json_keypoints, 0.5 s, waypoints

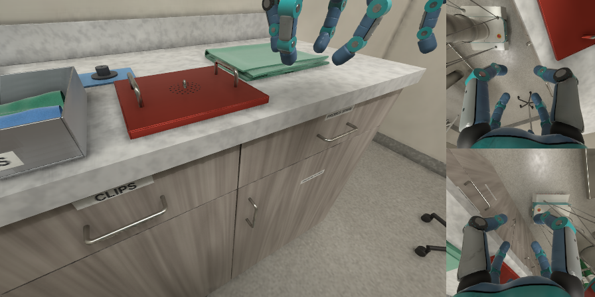R 404 -287 119, 0 0 -100, -71 70 0, 60, tips 0 -37 123, 37 0 123, 0 36 123, -37 0 123. L 404 -96 120, 0 0 -100, 70 71 0, 60, tips 0 37 123, 37 0 123, 0 -37 123, -37 0 123. Base. Head 0 39. Camera 160 -1 166, 78 0 -63, 0 -100 0
{"right": {"points": [403.8, -286.7, 238.8, 432.5, -314.7, 118.9, 376.0, -258.6, 118.8], "thumb": [0.0, -36.9, 122.9], "index": [36.5, 0.0, 123.0], "middle": [0.0, 36.2, 122.8], "ring": [-36.6, 0.0, 123.1]}, "left": {"points": [403.3, -96.1, 239.7, 431.7, -67.5, 119.8, 375.6, -124.4, 119.6], "thumb": [0.0, 36.7, 123.0], "index": [36.9, 0.0, 123.1], "middle": [0.0, -36.5, 123.3], "ring": [-36.9, 0.0, 123.2]}, "base": [0.0, 0.0, 0.000], "head": [0.001, 0.680]}

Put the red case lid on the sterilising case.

{"right": {"points": [405.4, -285.4, 238.5, 434.0, -313.7, 118.6, 377.2, -257.2, 118.5], "thumb": [0.0, -37.1, 123.0], "index": [37.1, 0.0, 122.4], "middle": [0.0, 36.5, 122.8], "ring": [-36.4, 0.0, 122.6]}, "left": {"points": [404.8, -94.7, 239.3, 433.1, -66.1, 119.3, 376.7, -123.3, 119.3], "thumb": [0.0, 36.3, 123.0], "index": [37.2, 0.0, 123.5], "middle": [0.0, -36.9, 123.3], "ring": [-37.1, 0.0, 123.6]}, "base": [36.9, -7.0, 0.270]}
